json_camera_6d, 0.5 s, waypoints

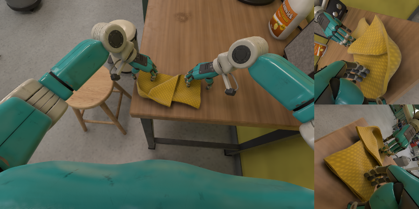R 123 -56 462, 10 42 90, -96 -20 20, 46, tips 10 5 82, 14 59 83, 2 62 83, -8 57 80, -18 57 73. L -42 -82 478, -10 39 92, -100 -3 -9, 43, tips 10 -5 82, 14 -57 82, 3 -58 83, -8 -57 80, -18 -58 72. Camera 415, 0 -42 -91
{"right": {"position": [0.123, -0.056, 0.462], "rotation": [-0.258, 0.887, -0.383, -0.961, -0.195, 0.195], "gripper": 0.046, "thumb": [0.010, 0.005, 0.082], "index": [0.014, 0.059, 0.083], "middle": [0.002, 0.062, 0.083], "ring": [-0.008, 0.057, 0.080], "little": [-0.018, 0.057, 0.073]}, "left": {"position": [-0.042, -0.082, 0.478], "rotation": [0.012, 0.922, -0.388, -0.995, -0.027, -0.094], "gripper": 0.043, "thumb": [0.010, -0.005, 0.082], "index": [0.014, -0.057, 0.082], "middle": [0.003, -0.058, 0.083], "ring": [-0.008, -0.057, 0.080], "little": [-0.018, -0.058, 0.072]}}

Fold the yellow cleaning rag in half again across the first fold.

{"right": {"position": [0.127, -0.053, 0.462], "rotation": [-0.259, 0.886, -0.386, -0.960, -0.193, 0.201], "gripper": 0.027, "thumb": [0.010, 0.005, 0.082], "index": [0.014, 0.055, 0.083], "middle": [0.002, 0.051, 0.082], "ring": [-0.008, 0.057, 0.080], "little": [-0.019, 0.059, 0.072]}, "left": {"position": [-0.042, -0.081, 0.479], "rotation": [0.016, 0.921, -0.388, -0.995, -0.024, -0.098], "gripper": 0.042, "thumb": [0.010, -0.004, 0.082], "index": [0.014, -0.058, 0.083], "middle": [0.003, -0.056, 0.083], "ring": [-0.008, -0.057, 0.080], "little": [-0.018, -0.059, 0.072]}}
